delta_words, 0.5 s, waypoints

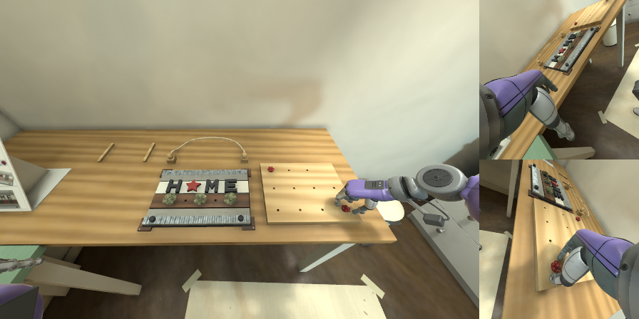R 349 485 243, 0 100 0, -85 1 52, 22, tips 15 21 124, 15 73 126, 6 44 74, -10 40 66. L -458 393 29, 0 100 0, -50 0 -86, 66, tips 15 8 124, 15 -101 125, 6 -44 74, -10 -40 66. Base. Head 0 47. Camera 501, 0 73 69, 100 0 0

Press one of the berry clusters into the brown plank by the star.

R right 0 tipaway 0 close 13t500508500i500490500m500500500r500501500 L open 1t500500500i499500500m500500500r500500500 B500500500 E500500
